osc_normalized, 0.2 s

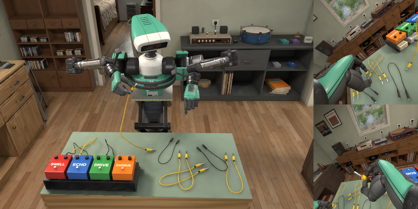R 549 -46 408, 21 82 -54, 97 -24 0, 2, tips 17 33 107, 20 57 108, 7 44 63, -10 42 56, -22 41 51. L 483 210 262, 8 -9 -99, -99 9 -9, 13, tips 15 -27 124, 15 -67 125, 7 -43 74, -10 -40 66, -21 -39 60. Base. Camera 1598 130 992, -85 -5 -53, -5 100 -3

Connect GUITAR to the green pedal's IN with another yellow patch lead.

[-0.001, 0.013, 0.322, 0.149, -0.028, 0.118, 1.00, 0.000, 0.000, 0.000, 0.000, 0.000, 0.000, 0.000, 0.000, 0.000, 0.000, 0.000, 0.000, 0.000, 0.000, 0.000, 0.000, 0.000, 0.000, 0.000, 0.000, 0.000, 0.74, 0.000, 0.000, 0.000, 0.000, 0.000, 0.000, 0.000, 0.000, 0.000, 0.000, 0.000, 0.000, 0.000, 0.000, 0.000, 0.000, 0.000, 0.000]
